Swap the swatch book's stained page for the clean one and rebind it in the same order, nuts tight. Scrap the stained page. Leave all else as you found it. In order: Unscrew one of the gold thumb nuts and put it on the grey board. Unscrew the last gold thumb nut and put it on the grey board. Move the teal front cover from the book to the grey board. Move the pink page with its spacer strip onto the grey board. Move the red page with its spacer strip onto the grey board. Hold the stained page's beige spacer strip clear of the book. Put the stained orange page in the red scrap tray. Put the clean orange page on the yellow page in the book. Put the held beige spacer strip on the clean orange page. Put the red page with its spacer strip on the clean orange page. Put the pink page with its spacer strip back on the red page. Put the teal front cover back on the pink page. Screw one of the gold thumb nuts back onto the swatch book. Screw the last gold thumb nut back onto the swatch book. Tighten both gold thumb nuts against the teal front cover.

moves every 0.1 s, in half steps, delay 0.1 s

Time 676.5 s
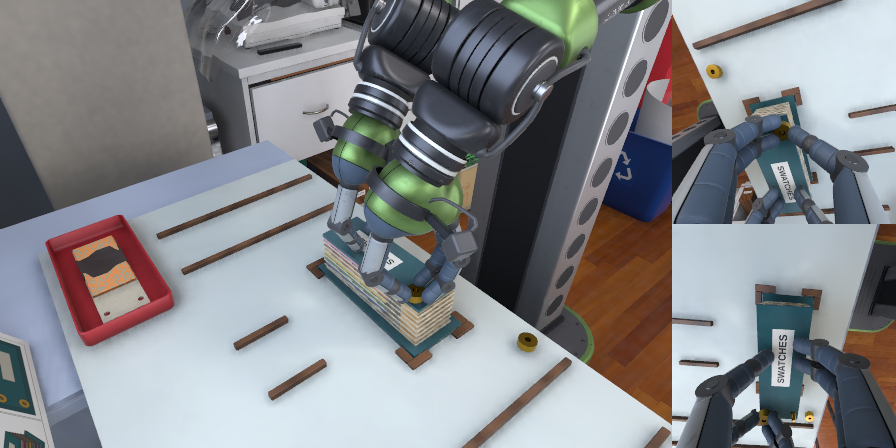C537 R510585365500600500569500572020t500481646i512518647m488517646e534495456 L521584341507600502404508471004t500510642i512490645m488489645e598501396

Lt500494498i500505498m500506498
Lt500494498i500504498m500505498
Lt500498500i500501499m500503499
Lt500503503i500497501m500501500
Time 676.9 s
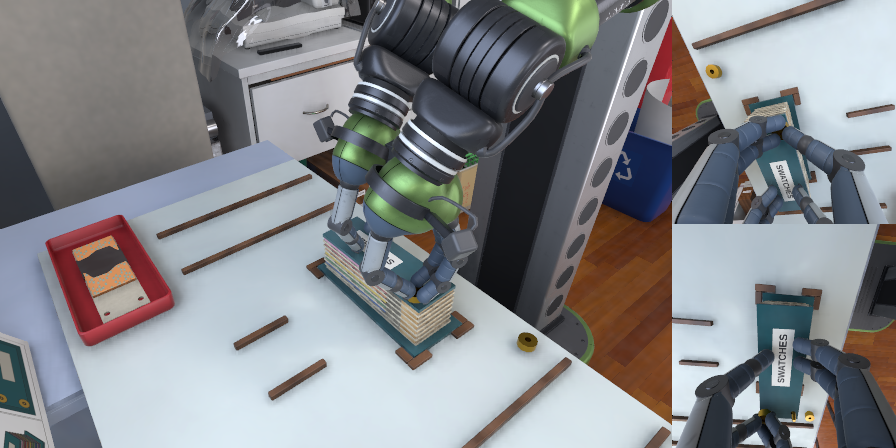C537 R510585365500600500569500572020t500481646i512518646m488517646e534495456 L521584340507600502404507471000t500507641i512493644m488490645e598501396

Lt500504503i500495502m500499501
Lt500504503m500498501
Lt500503502i500497501
Lt500502501
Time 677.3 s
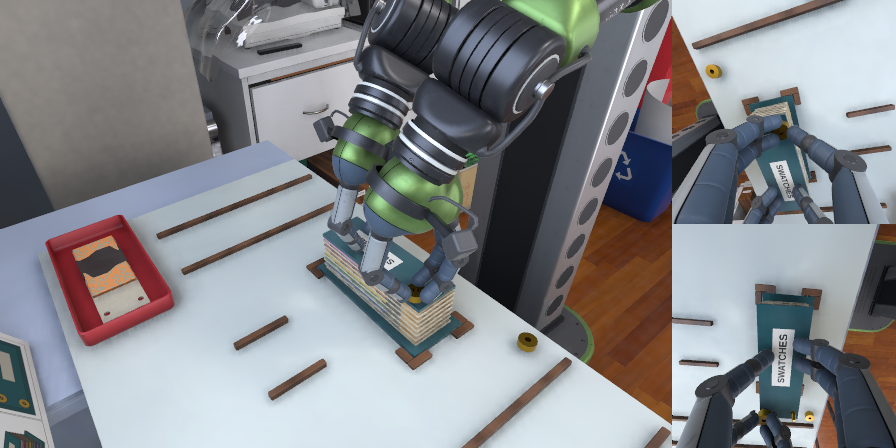C537 R510585365500600500569500572020t500481645i512518646m488517646e534495456 L521584340507600502404507471007t500513644i512489646m488488646e598501396

Li500498500m500499500
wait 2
Lt500496499i500502500m500502500
Lt500494498i500504499m500504499
Lt500494498
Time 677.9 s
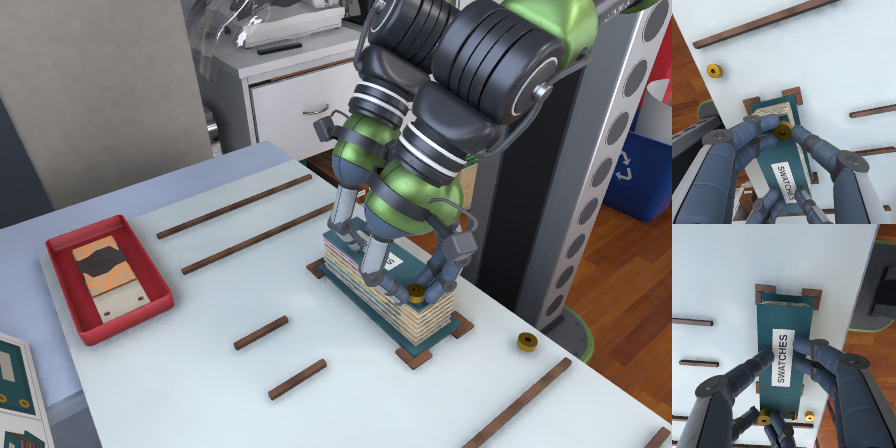C537 R510585365500600500569500572020t500481646i512518646m488517646e534495456 L521585341508600502404508472012t500516645i512486646m488486646e598501396

L503502500i500503499m500502500
Lt500497499i500502499
Lt500499500i500501500m500499500
Lm500499500
Lt500499500i500501500m500499500
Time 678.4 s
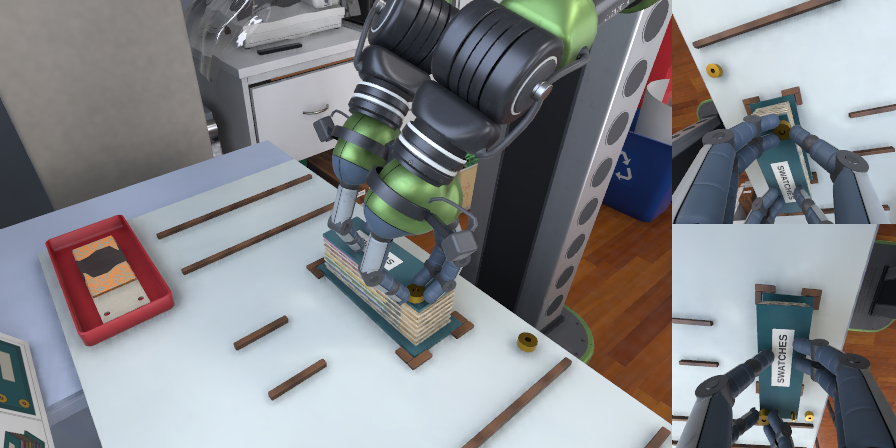C537 R510585365500600500569500572020t500481646i512518646m488517646e534495456 L521585341508600502405508471010t500515644i512486646m488488646e598501396

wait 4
Lt500497499
hold
hold
Lt500496499i500502499m500501499
Li500503499m500502499
Lt500495499m500503499
Lt500495499i500504499
hold
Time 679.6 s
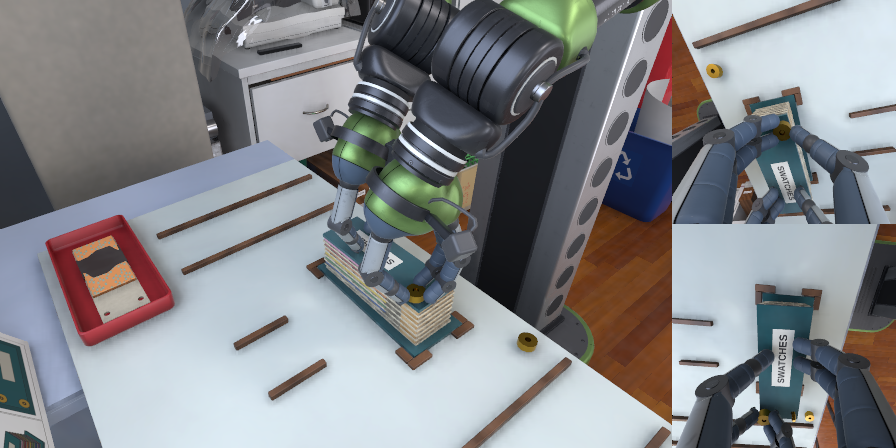C537 R510585365500600500569500572020t500481646i512518646m488517646e534495456 L521585341508600502405508471010t500514645i512487646m488488646e598501396

Lt500497499i500502499m500501500
Lt500498499m500499500
Lt500499500i500501500
Li500501500m500499500
Lt500496499i500503499m500501499
hold
Lm500502500
hold
Lt500495499i500503499m500502500
hold
Lt500497499m500501499
Lt500498500i500502500m500499500
Lt500499500i500501500
hold
Lt500499500i500501500m500499500
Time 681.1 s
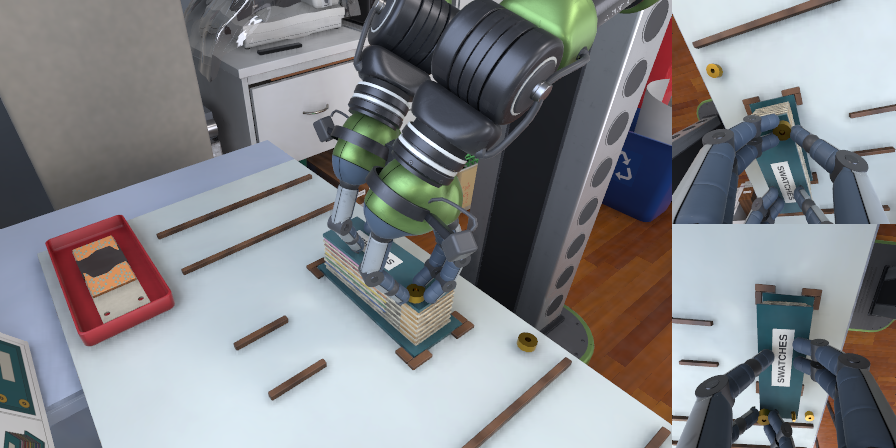C537 R510585365500600500569500572020t500481646i512518646m488517646e534495456 L521585341508600502405508471011t500515645i512486646m488487646e598501396

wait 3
Li500500499
Li500499500
Lt500499499
Lt500498499i500501500
Lt500497499m500501500
Lt500495498i500503499m500503499
Lt500494498i500504499m500504499
Lt500494498
hold
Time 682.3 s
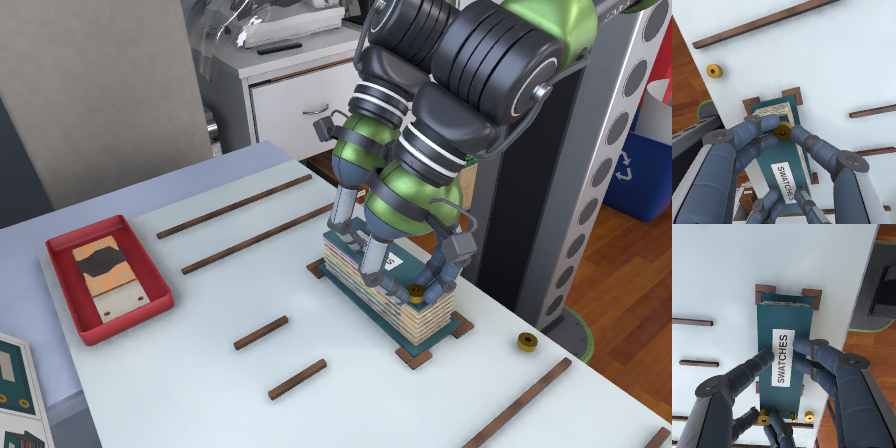C537 R510585365500600500569500572020t500481646i512518646m488517646e534495456 L521585341508600502404508472010t500515644i512487646m488487646e598501396

Lt500496499
Lt500497500i500502499m500501500
Lt500499500m500499500
Li500501500
Lt500499500
Lt500497500
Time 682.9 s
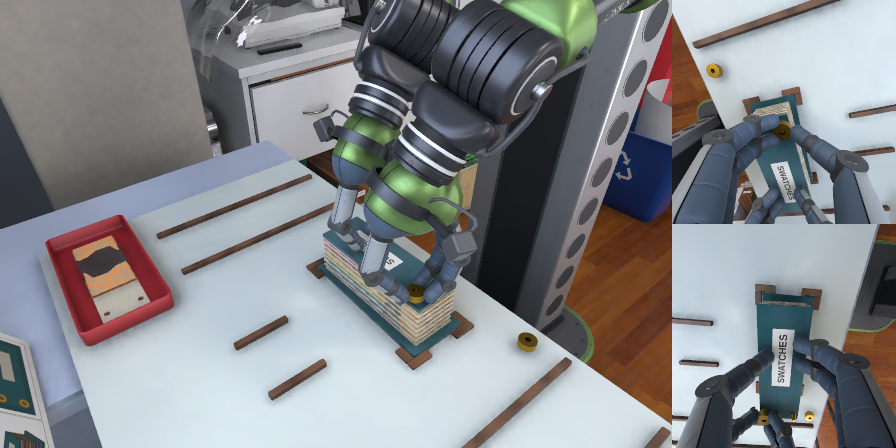C537 R510585365500600500569500572020t500481646i512518646m488517646e534495456 L521585341508600502405508471011t500515645i512486646m488488646e598501396

Lt500496499i500502499m500501500
Lt500497499m500501500
Li500501500
Lt500499500m500500499
Lm500499500
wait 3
Li500500499
hold
Lt500499500
Lt500498500
Lt500497499i500501500m500502499
Li500502500
hold
Lt500497499
hold
hold
Lt500496499
Lm500502500
hold
hold
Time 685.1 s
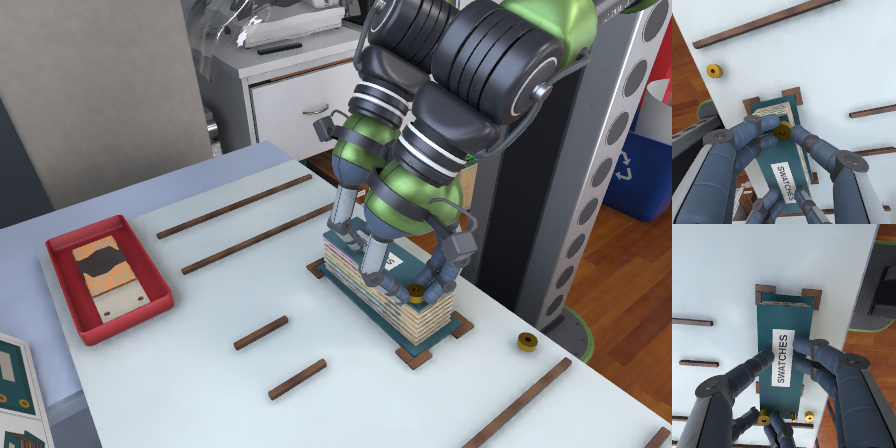C537 R510585365500600500569500572020t500481646i512518646m488517646e534495456 L521585341508600502404508471011t500515645i512486646m488487646e598501396

Lt500498500m500501500
Li500501500m500499500
Lt500499500
hold
hold
Li500500499
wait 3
Lt500497499i500501500m500501500
Lt500496499i500502500m500502500
hold
Lm500502499
Lt500498499i500501500m500501499
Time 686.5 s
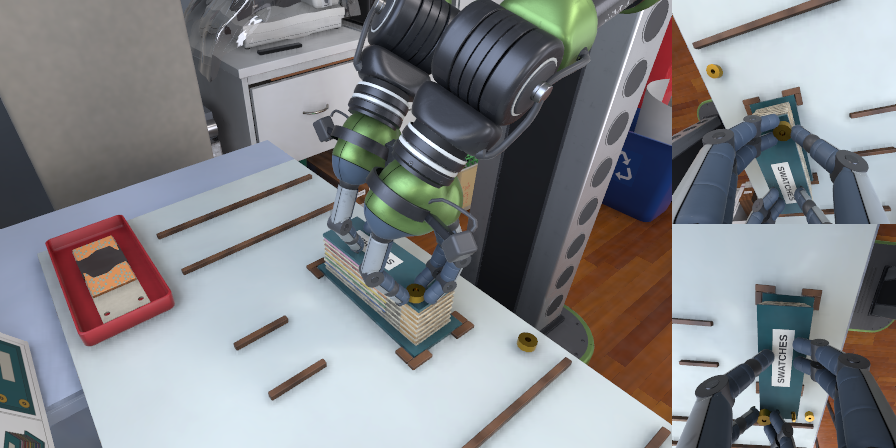C537 R510585365500600500569500572020t500481646i512518646m488517646e534495456 L521585341508600502404508472011t500515645i512486646m488487646e598501396

hold
Lt500499500i500501500m500499500
hold
Lt500497499m500501500
Lt500497499m500501500
hold
Lt500498500
Lm500499500
Lt500499500
Li500500499
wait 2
Lt500497499i500501500m500502500
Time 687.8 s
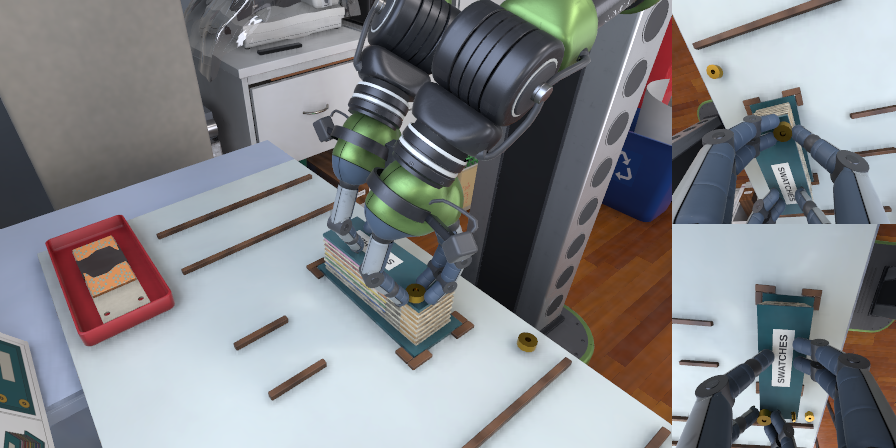C537 R510585365500600500569500572020t500481646i512518646m488517646e534495456 L521585341508600502404508472012t500516645i512486646m488486646e598501396

Lt500496499i500502500m500503499
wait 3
Li500501500
Lt500498500m500500501
hold
Lt500499499i500500499m500499500
hold
hold
Lt500498500
Lt500495499i500503500m500503500
Lt500500501i500499501m500499501
Lt500497499i500501500m500502500
Lt500493497i500505498m500505498
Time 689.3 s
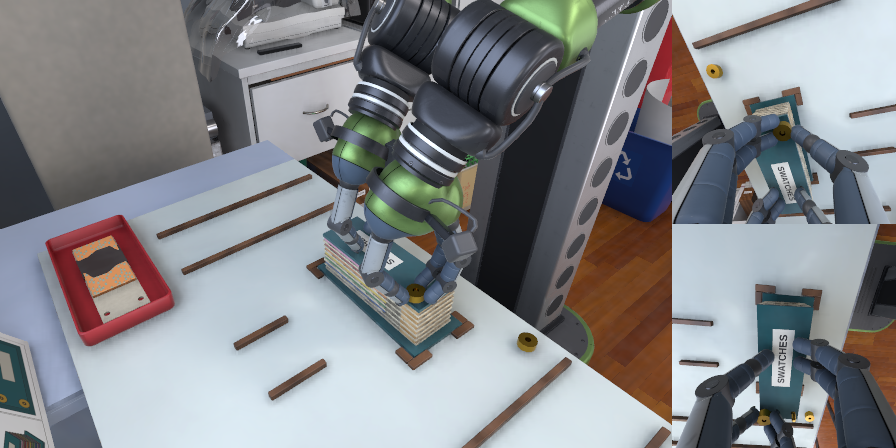C537 R510585365500600500569500572020t500481646i512518646m488517646e534495456 L521585341508600502404508472013t500516646i512486646m488486647e598501396

Lt500493497i500505498m500504498
Lt500496499i500502499m500502499
Lt500498500
Lt500497500i500503500
Lt500496499
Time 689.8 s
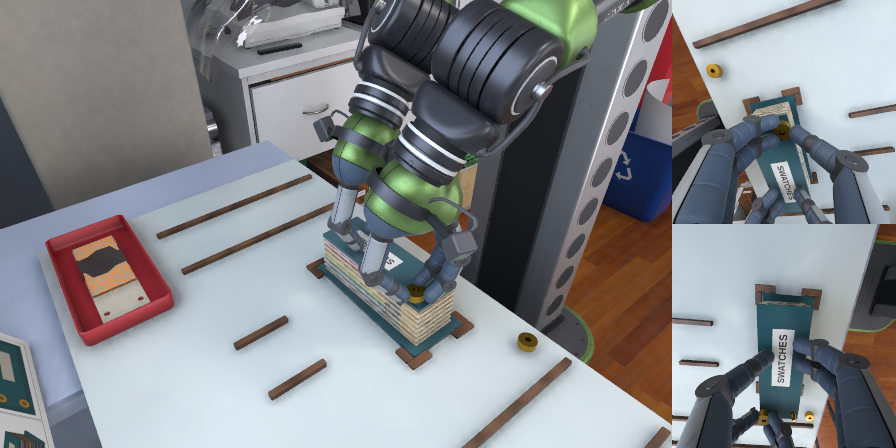C537 R510585365500600500569500572020t500481646i512518646m488517646e534495456 L521585341508600502405508471010t500514645i512487646m488488646e598501396

Lt500496499i500503500
Lt500498499i500502499m500499500
Lt500499500i500501500
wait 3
Li500501499
Lt500498499
Lm500500501
Lt500498500
Lt500496499i500502499m500502499
Lt500495499m500503499
Lt500496499i500502500m500502499
Lt500497499i500501500
Lt500498500m500499500
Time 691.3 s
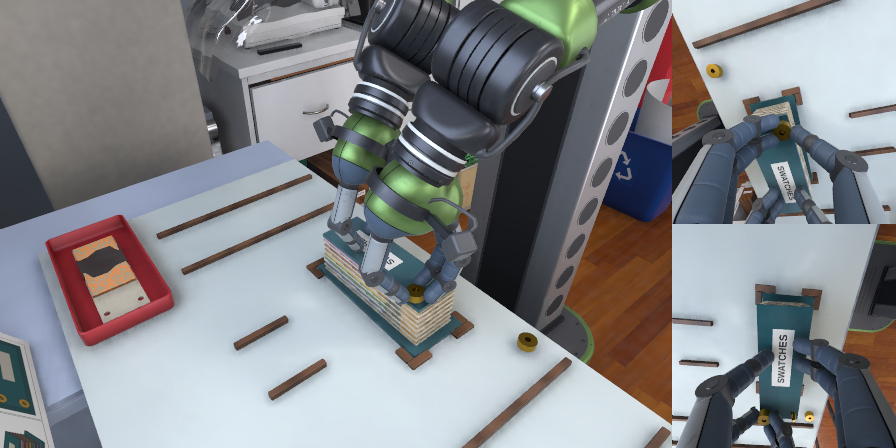C537 R510585365500600500569500572020t500481646i512518646m488517646e534495456 L521585341508600502405508471011t500515645i512486646m488487646e598501396

Lt500499500i500501500
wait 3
Li500500499
Lt500499500
hold
Lt500498499
Lt500496499i500501500m500501500
Li500502500m500502499
Lt500496499
hold
Lm500501500
hold
Lt500498500i500501500
Lt500499500m500499500
hold
hold
L503496500i500500499
L501492501t500500499i500498500m500498500
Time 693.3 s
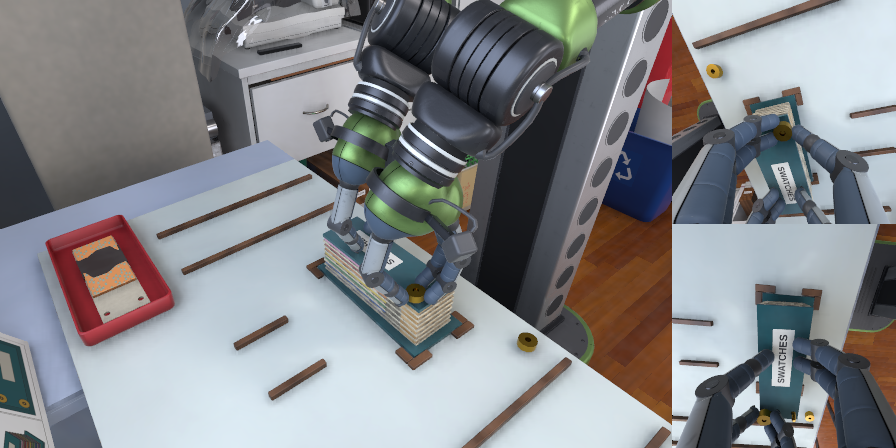C537 R510585365500600500569500572020t500481646i512518646m488517646e534495456 L521585341508600502404508472013t500516646i512486646m488486646e598501396

L501486501t500504500i500494501m500495501
L501482501t500506500i500492501m500493501
L501478501t500506500m500494500
L501476501m500496500
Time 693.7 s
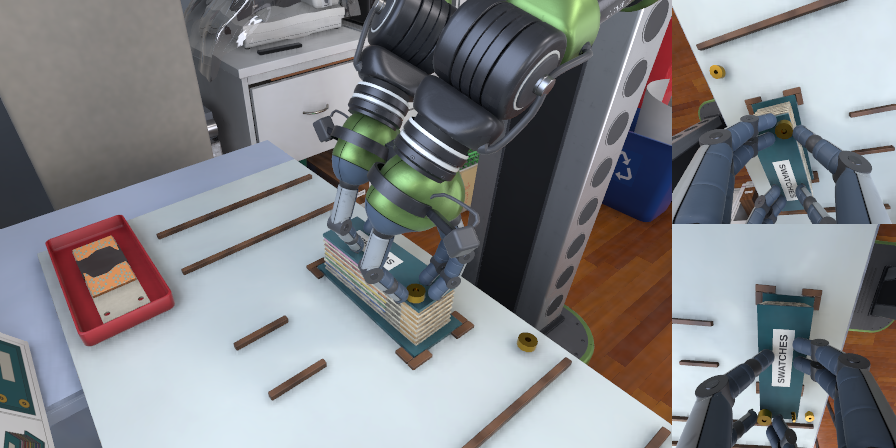C537 R510585365500600500569500572020t500481646i512518646m488517646e534495456 L521583341508600502404508472020t500520646i512482647m488482647e598501396

L508478500
L516482499500502500500
L527490499500510500500
L533498499501520501500
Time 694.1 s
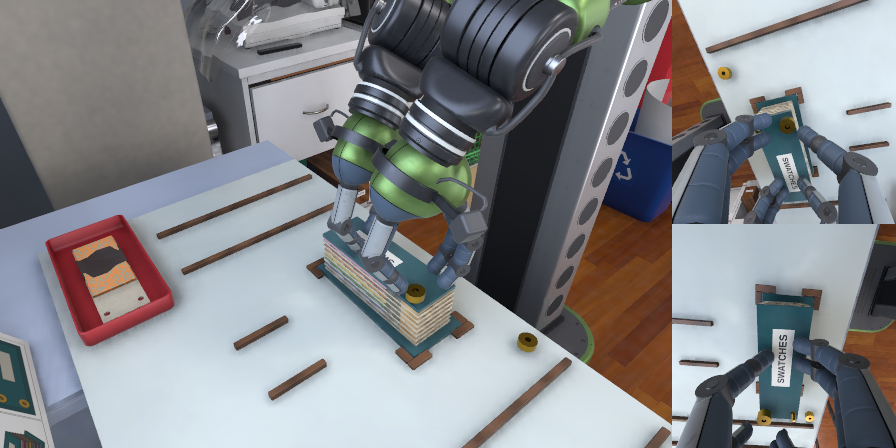C537 R510585365500600500569500572020t500481646i512518646m488517646e534495456 L523580341508600502404508472028t500523645i512478647m488478647e600501397

L538504499501532501500
L540504498500540503500
L540504498500544503500
L541504499500546503500
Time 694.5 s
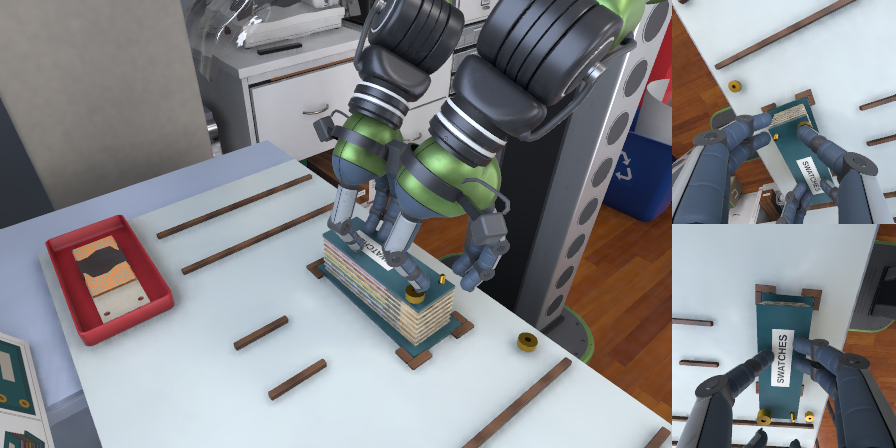C537 R510585365500600500569500572020t500481646i512518646m488517646e534495456 L529580340507600501401507489028t500523645i512478647m488478647e602501399

L540504498501546501500
L541504499501546501500
L540506498501546501500
L541506499501544501500
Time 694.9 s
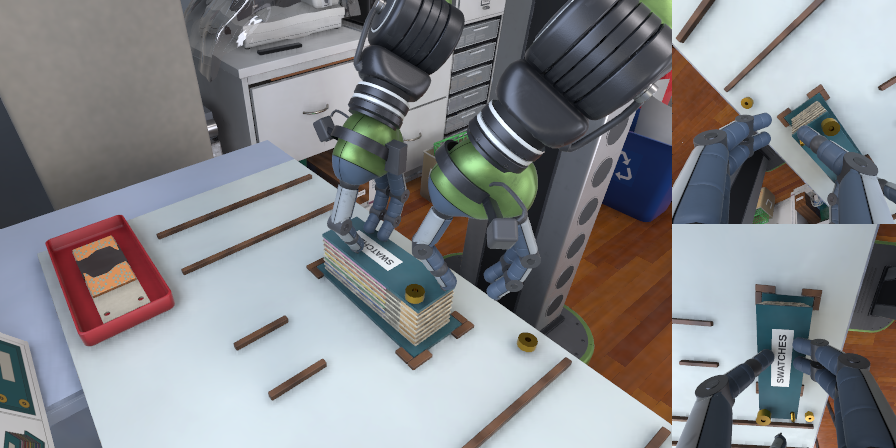C537 R510585365500600500569500572020t500481646i512518646m488517646e534495456 L536581340506600500402506517028t500523645i512478647m488478647e604501401

L540506498501544501500
L540504498501546501500
L538508496500546503500
L537514498500546503500
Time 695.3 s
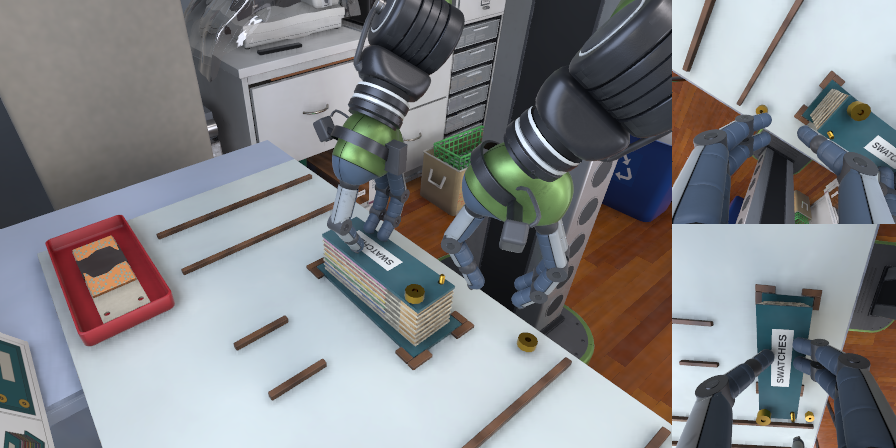C537 R510585365500600500569500572020t500481646i512518646m488517646e534495456 L543582339504600499410504544028t500523645i512478647m488478647e603501401

L534520498501544501500
L531524498501544501500
L524528496501544501500
L520530498501542501500
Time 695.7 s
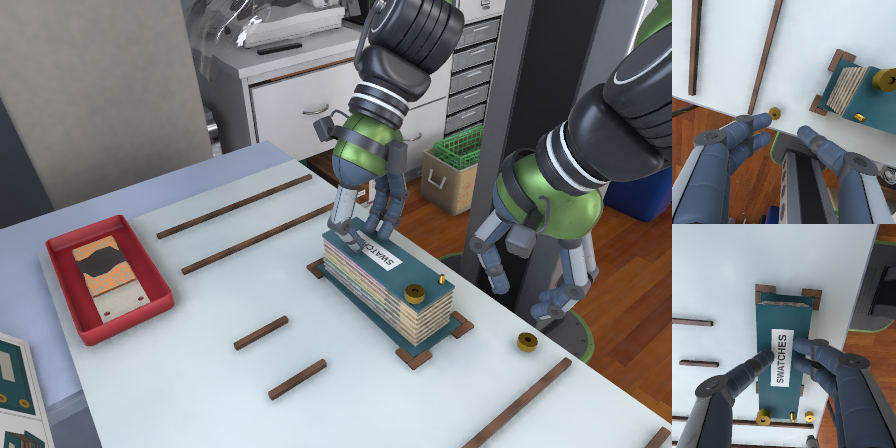C537 R510585365500600500569500572020t500481646i512518646m488517646e534495456 L549585338502600498426503567028t500523645i512478647m488478647e602501399

L516528496501530501500
L516526499500516500500
L511526500
L506524500
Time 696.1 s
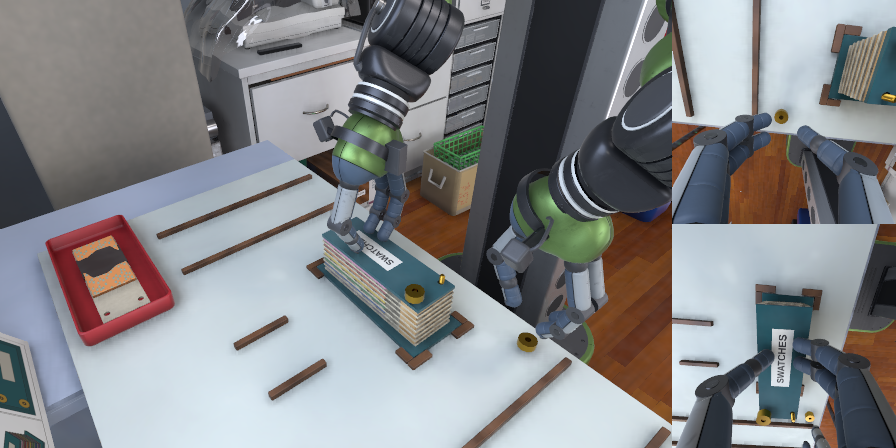C537 R510585365500600500569500572020t500481646i512518646m488517646e534495456 L552591338501600499441501580028t500523645i512478647m488478647e600501395

L503520500
L503518500
L501514501500500500500
L501512501
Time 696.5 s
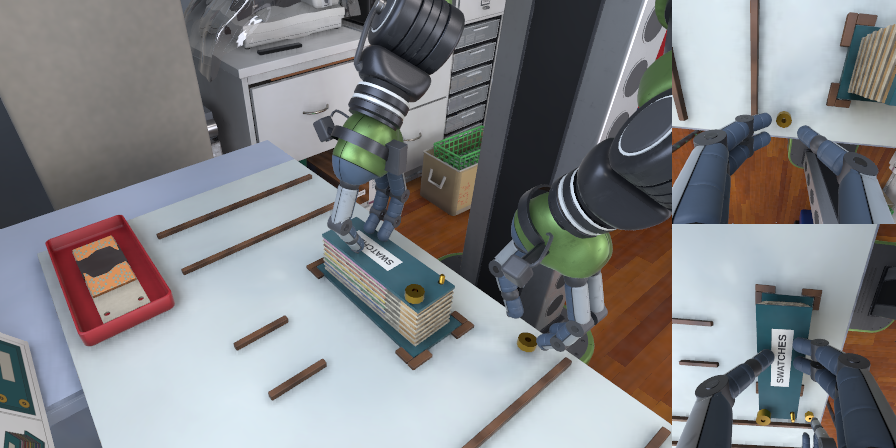C537 R510585365500600500569500572020t500481646i512518646m488517646e534495456 L553595337501600498441502581028t500523645i512478647m488478647e599501393

hold
hold
hold
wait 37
L500504503
